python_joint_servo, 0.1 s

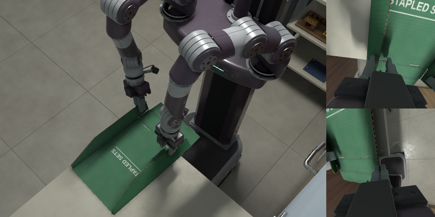R joints 2 47 36 113 -41 -31 38, 330 -123 892, 15 34 -93, -2 -94 -34, 7. L joints -20 57 10 106 -3 6 17, 396 68 902, 0 1 -100, -9 -100 -1, 34. Torso joints 854. Base. Camera 964 441 2192, -44 -32 -84, -65 76 5
right.servo_j([0.038, 0.827, 0.621, 1.979, -0.718, -0.549, 0.670])
right.gripper.move(0.007)
left.servo_j([-0.347, 1.000, 0.179, 1.856, -0.047, 0.112, 0.300])
left.gripper.move(0.034)
torso.move(0.854)
base.move(0.000, 0.000, 0.000)

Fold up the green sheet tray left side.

right.servo_j([0.034, 0.829, 0.613, 1.979, -0.728, -0.539, 0.680])
right.gripper.move(0.004)
left.servo_j([-0.323, 0.981, 0.181, 1.874, -0.002, 0.110, 0.232])
